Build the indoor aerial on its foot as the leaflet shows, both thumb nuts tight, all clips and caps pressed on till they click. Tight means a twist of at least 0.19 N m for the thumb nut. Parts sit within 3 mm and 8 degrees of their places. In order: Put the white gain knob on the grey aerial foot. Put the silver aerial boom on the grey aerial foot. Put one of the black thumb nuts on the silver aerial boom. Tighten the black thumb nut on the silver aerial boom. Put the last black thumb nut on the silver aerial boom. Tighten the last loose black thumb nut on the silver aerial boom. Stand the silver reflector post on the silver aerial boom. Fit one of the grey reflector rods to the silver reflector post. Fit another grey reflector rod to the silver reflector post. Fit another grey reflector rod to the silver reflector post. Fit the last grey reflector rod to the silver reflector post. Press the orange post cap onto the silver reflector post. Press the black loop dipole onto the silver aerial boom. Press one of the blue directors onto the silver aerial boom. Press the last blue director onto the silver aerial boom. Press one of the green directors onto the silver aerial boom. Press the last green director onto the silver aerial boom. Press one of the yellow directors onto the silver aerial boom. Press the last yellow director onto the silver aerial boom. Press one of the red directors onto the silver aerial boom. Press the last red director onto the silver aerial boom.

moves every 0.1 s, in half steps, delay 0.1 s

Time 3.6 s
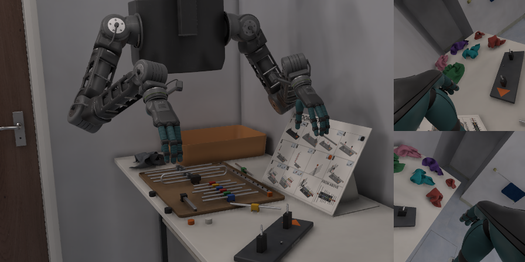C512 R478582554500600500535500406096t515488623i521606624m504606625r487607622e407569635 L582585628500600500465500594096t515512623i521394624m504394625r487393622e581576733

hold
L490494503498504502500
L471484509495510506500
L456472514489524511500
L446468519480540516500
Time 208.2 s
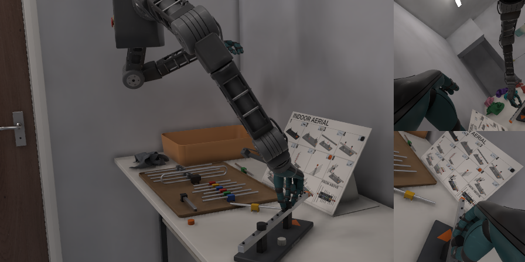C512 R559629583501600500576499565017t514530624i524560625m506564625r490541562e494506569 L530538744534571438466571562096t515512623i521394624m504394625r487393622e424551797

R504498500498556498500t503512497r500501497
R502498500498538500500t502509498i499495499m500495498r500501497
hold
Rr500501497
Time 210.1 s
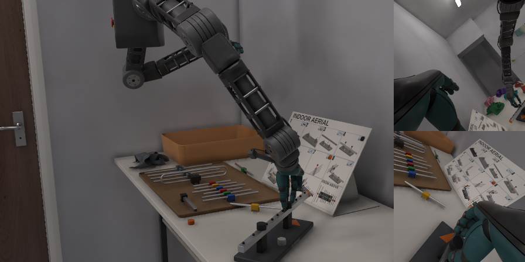C512 R559627582501600500517499599035t515522624i523572626m506572625r490540563e503510575 L530538744534571438466571562096t515512623i521394624m504394625r487393622e424551797

R502508500502404500500
R500508502502434502500
R502504504500472502500
hold
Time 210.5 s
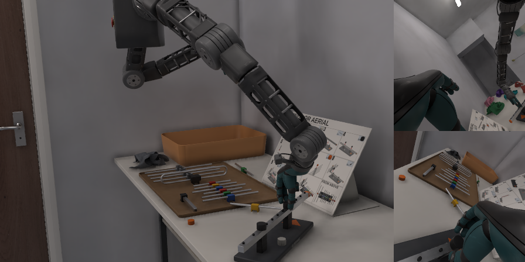C512 R559628582500600501479499598035t515522624i523572626m506572625r490540565e512518586 L530537744534571438466571562096t515512623i521394624m504394625r487393622e424551797

hold
hold
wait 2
R500502502
hold
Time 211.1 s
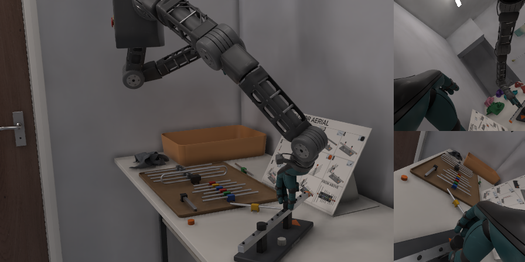C512 R559628582500600501479499598035t515522624i523572626m506572625r490540565e512518586 L530538744534571438466571562096t515512623i521394624m504394625r487393622e424551797

R500502502
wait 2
R500500500500502500500t500505500i500494500m500495500
R500500500500506500500
R500500500500508500500t500505500i500493500m500495500
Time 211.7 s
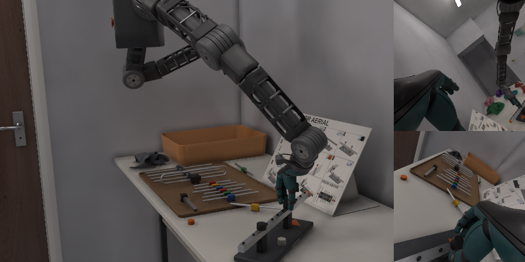C512 R559629583500600501480499598030t515524624i523569626m506569625r490540565e512518586 L530538744534571438466571562096t515512623i521394624m504394625r487393622e424551797

R500500500500510500500t500505500i500493500m500495500
R500500500500514500500t500504500i500493500m500495500
R500500500500524500500t500499500i500493500m500495500
R498500500500540500500i500498499m500495500
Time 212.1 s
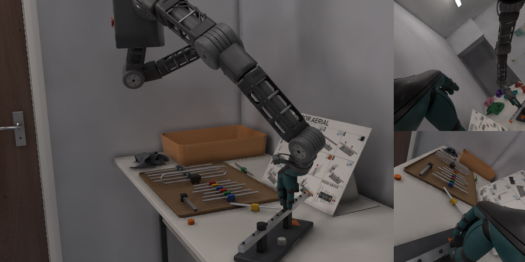C512 R559629583500600501489499599020t515528625i524561626m506564626r490540565e510517583 L530538744534571438466571562096t515512623i521394624m504394625r487393622e424551797

R498500500500556500500t501508498i499496498m500498499
R498500498498572498500t502516496i499495498m500497498r500501498
R498500498498584498500t502520495i499492498m500494497r500500497
R500500500500588498500t503517495
